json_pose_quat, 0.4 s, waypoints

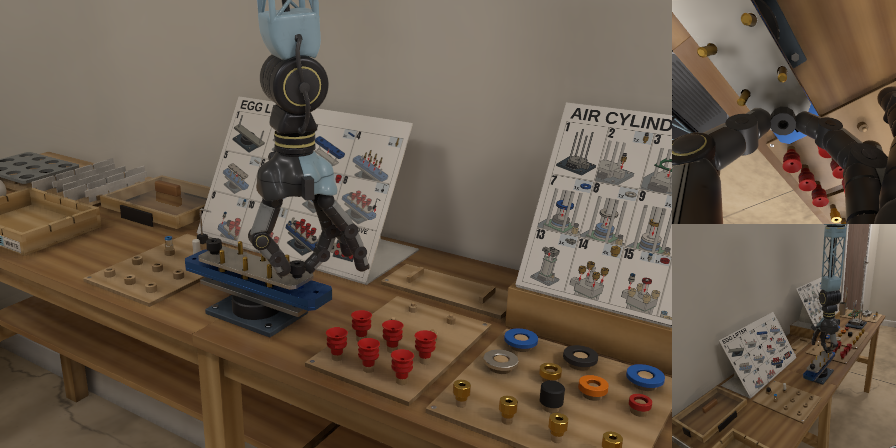R 603 -91 898, 0 0 -100, 80 -60 -1, 21, tips 0 -24 175, 30 95 176, 0 20 178, -30 95 176. Base. Camera -279 -722 1381, 79 50 -36, 53 -85 -1
{"arm": {"position": [0.603, -0.091, 0.898], "rotation": [0.002, -0.895, -0.446, 0.002], "gripper": 0.021, "thumb": [0.000, -0.024, 0.175], "index": [0.030, 0.095, 0.176], "middle": [0.000, 0.020, 0.178], "ring": [-0.030, 0.095, 0.176]}, "base": [0.000, 0.000, 0.000]}

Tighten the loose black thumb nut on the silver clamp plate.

{"arm": {"position": [0.603, -0.090, 0.899], "gripper": 0.031, "thumb": [0.000, -0.029, 0.176], "middle": [0.000, 0.024, 0.178], "ring": [-0.030, 0.094, 0.176]}}
